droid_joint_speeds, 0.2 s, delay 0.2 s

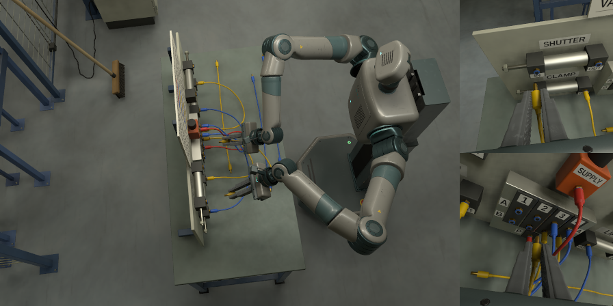R joints 116 -4 -119 95 -110 82 -86, 705 46 1062, 71 -28 -65, -3 -93 37, 14. L joints 131 54 -116 113 -106 65 -116, 703 330 1203, 71 3 -70, 3 -100 0, 14. Torso joints 695. Base. Camera 706 783 2715, -1 -38 -93, -99 11 -4

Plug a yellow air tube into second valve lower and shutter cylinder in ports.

[-0.20, 0.02, -0.15, -0.19, -0.18, -0.16, -0.03, 1.00, -0.22, -0.06, -0.10, -0.11, -0.26, -0.26, 0.09, 1.00, 0.002, 0.000, 0.000, 0.00]
